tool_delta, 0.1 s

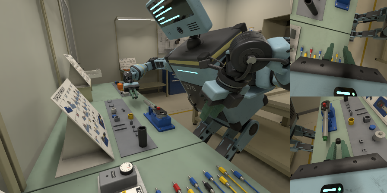R -88 288 982, 29 54 -79, -94 -1 -35, 16. L 186 195 419, -16 89 44, 94 0 34, 30. Base. Camera 368, -2 28 96, 100 6 0

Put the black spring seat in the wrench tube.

R495485502500517501498 L500500500 B500500500
